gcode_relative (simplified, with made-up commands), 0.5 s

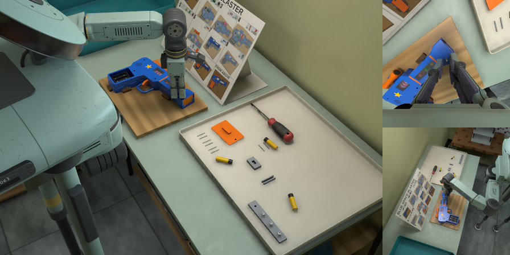R 590 159 76, 0 0 -100, -65 -76 0, 14. Base. Camera -41 -734 1004, 43 56 -71, 78 -62 -3

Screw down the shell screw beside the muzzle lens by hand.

G91 G1 X-1.2 Y-7.0 Z0.0 A0.0 B0.0 C61.9 S13.9
